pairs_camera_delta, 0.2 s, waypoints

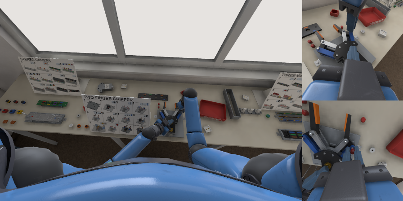R 220 79 896, 0 51 86, 93 -31 18, 14. L 136 145 841, 68 -19 71, 62 67 -41, 0. Base. Camera 886, 0 -52 -86

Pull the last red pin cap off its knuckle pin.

R: position x=+0 y=-3 z=-3 rotation rx=-0.5 ry=+0.0 rz=+0.0 grip=-5 | L: position x=-1 y=+5 z=+7 rotation rx=-0.9 ry=-0.8 rz=+0.6 grip=+1 | base forward=+0 left=+0 turn_left=+0.0
